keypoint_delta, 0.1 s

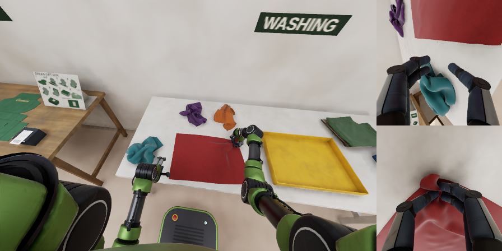R 349 848 493, 2 100 1, 60 0 -80, 1, tips 0 -9 142, 12 9 144, -12 9 144. L -162 781 308, 14 67 73, -12 74 -66, 35, tips 0 26 145, 12 -25 146, -12 -25 146. Base. Head 8 52. Camera 862, 0 79 62, 100 0 0

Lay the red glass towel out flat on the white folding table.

R500504499489500513511499486t500490503i500509503m500507503 L500500500t500500500i500500500m500499500 B500500500
